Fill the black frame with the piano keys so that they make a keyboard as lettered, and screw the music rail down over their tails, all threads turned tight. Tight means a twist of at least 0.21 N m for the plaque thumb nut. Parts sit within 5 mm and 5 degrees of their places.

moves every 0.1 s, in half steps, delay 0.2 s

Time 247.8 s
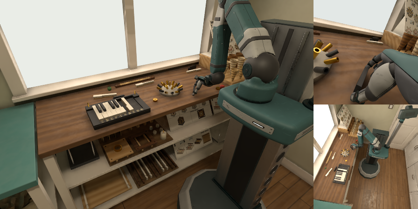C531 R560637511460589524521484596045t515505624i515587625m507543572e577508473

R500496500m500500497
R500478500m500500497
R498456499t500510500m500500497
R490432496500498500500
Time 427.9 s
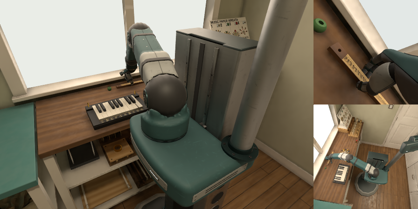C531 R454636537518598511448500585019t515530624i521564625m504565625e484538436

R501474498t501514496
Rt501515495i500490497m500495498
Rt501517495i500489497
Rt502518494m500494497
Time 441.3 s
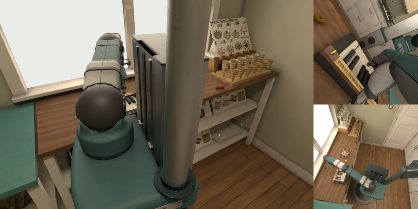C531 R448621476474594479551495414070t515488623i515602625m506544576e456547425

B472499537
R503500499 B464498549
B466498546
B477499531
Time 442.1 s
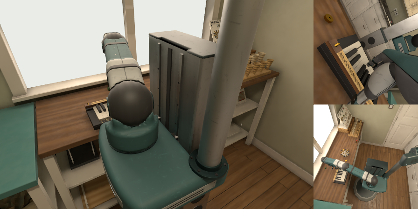C531 R445621477478594476563495423070t515487623i515602625m506544574e461546428

R507500504 B451500500
B445500500
B442500501
B441499501
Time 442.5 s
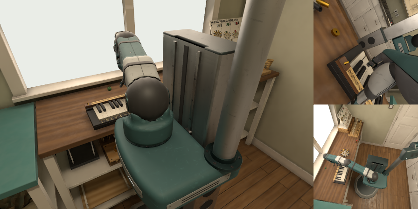C531 R461621485477594476563495422070t515487623i515602625m506544574e479546438

B445499500
B453500498
B465500497
B478500500
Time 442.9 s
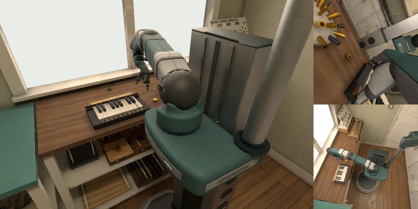C531 R483621497477594475563495422070t515487623i515602625m506544574e500547449

B491500502
B499500509
B501500517
B500500520
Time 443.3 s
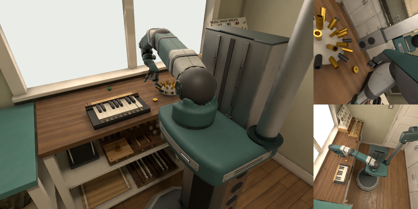C531 R490621501477594475563495423070t515487623i515602625m506544574e505547451

hold
hold
hold
hold
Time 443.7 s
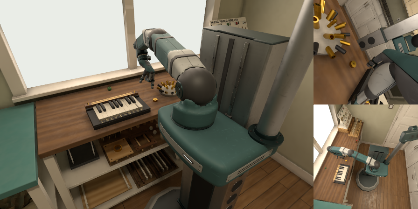C531 R484621498479594475566495425070t515487623i515602625m506544574e502547450

R505500496505488515500t500505502i500494501 B500500500
R510500492511474531500t500512502i500488501
R514498490518464539500t500511501i500490500
R515500488519458541500t500512500
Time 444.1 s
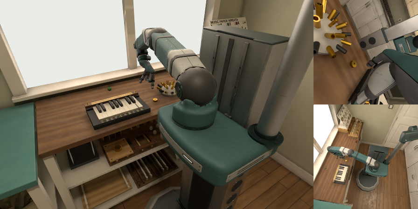C531 R484621498473593475571502430066t515489624i515598626m506544574e503537448

R514500490520456539500i500494499
R514500490523454535500t500506499i500490500
R512500489524450534500t500510500i500489500
R509500489526448530500t500512500i500491500
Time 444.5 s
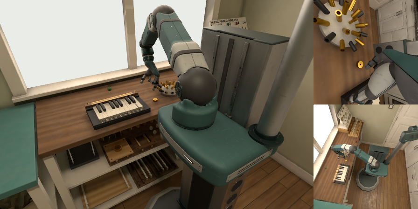C531 R487621496453585476584534457047t515503624i515587626m506544574e509519442

R508500491526448526500t500511500
R510498492527448521500t500501500i500496500
R508498491528446520500t501508499i501488498m500500498
R508500491528444515500t500501500i500497500m499500500
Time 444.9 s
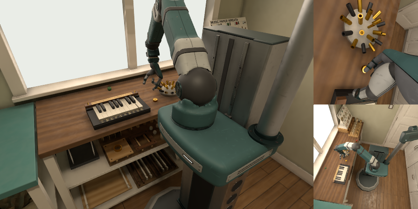C531 R489621493445579472582557500030t515515625i515577626m506544574e513508435

R509500489530444512500t501511498i501491498m500500498
R509498489531444508500t500499500i499507500m500500501
R508496491530444505500i499506500
R508498491531444500500
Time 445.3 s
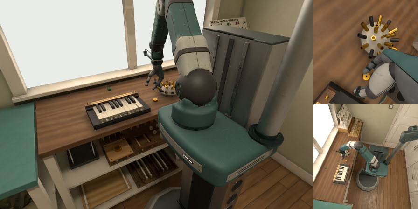C531 R492621491450580466566560545020t516521624i516569625m506544573e516500429

R506498490532446499500
R506498487532446494500
R506498487533446492500
R506498487534446488500
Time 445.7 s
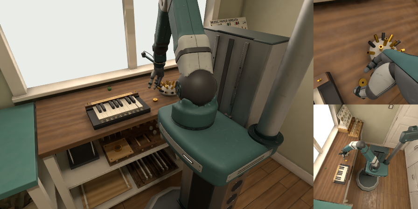C531 R494621489464588468539545581027t515517624i515576625m506544574e517495423

R506498487533448485500
R504500486534450484500
R504508486535450482500
R504522486532454480500
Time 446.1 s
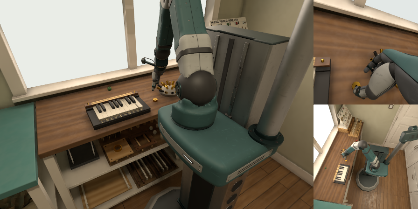C531 R496621487484597481504520598027t515517624i515576625m506544574e518492419

R504542490521468485500
R502554494513484491500
R499538497
hold
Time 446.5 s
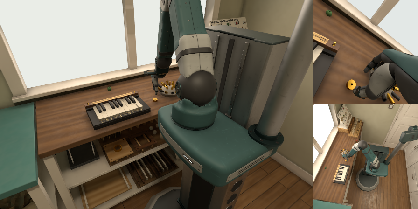C531 R497627485500600499477501597027t515517624i515576625m506544574e516495424

hold
R501500498500500500500
R500504500
R498520499
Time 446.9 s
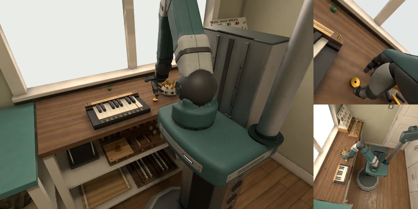C531 R497630485500600500476500597027t515517624i515576625m506544574e516496425

R498536496
R499540497
R500532500
R500516500
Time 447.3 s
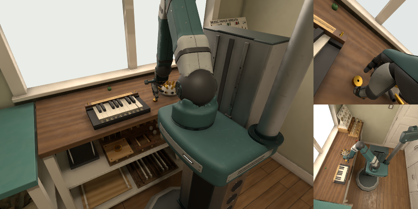C531 R497636484500600500476500597027t515517624i515576625m506544574e515501429

hold
hold
R500500500t500506500i500495500
Rt500512500i500489500
Rt500512500i500489500
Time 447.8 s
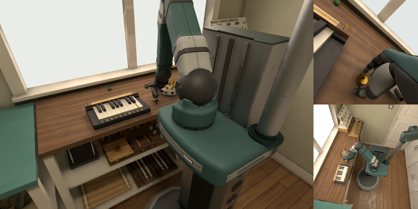C531 R497639484500600500476500597027t515517624i515576625m506544574e514502431

Rt500502500i500499500
Rt500505499i501495499m500500498
Rt500508498i501492498m500500497
Rt501510498i501490498m500500497
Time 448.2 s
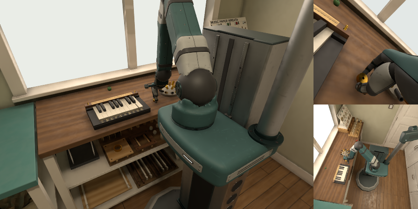C531 R497639484500600500476500597014t515527624i515568625m506544574e514502431

R500498500m500500497
R500494500t501509498i501492498m500500497
R500476500i501491498m500500497
R497452498m500500497
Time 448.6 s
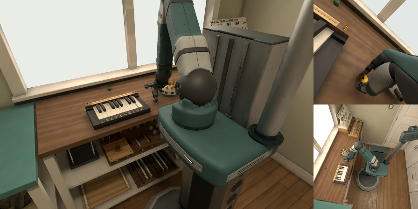C531 R497638484500600500476500597010t515529624i515565625m506544570e515502430

R481430493500496500500t501509498m500500497
R460422484500490500500
R432438476500482500500m500500497
R411462468500478500500
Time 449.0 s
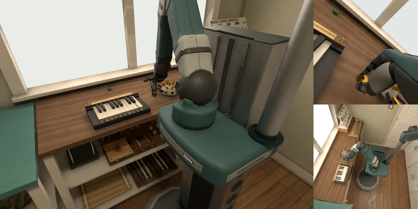C531 R493625483500600500472500596010t515529624i515565625m506544566e515493420

R399480465498476499500
R393490463500474500500m500501498
R392498461499474502500
R392502461499476502500
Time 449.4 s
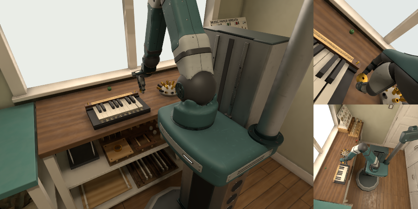C531 R473619476500600500455500589010t515529624i515565625m506544564e508490413

R392502461499476502500
R391500460500476500500
R391500460500476500500
R391502460499478502500
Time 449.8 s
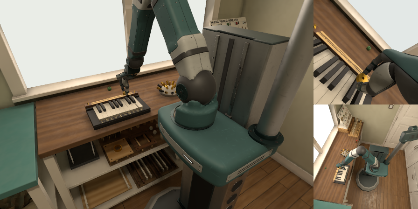C531 R451619468500600500440500580011t515529624i515565625m506545563e499492410

R392500461499478502500
R393500459500478500500
R393500459501480503500
R399502462501482503500
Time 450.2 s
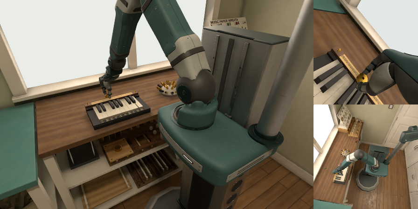C531 R429619460501600500427501568011t515529624i515565625m506545563e490495408

R416502468500486500500
R436500474500490500500
R465500485499494502500
R488500493
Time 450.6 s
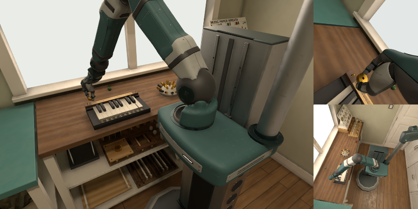C531 R411619454501600500420501560011t515529624i515565625m506545563e482499406

R498500496
hold
R500500500502498501500
R501508498504496500500
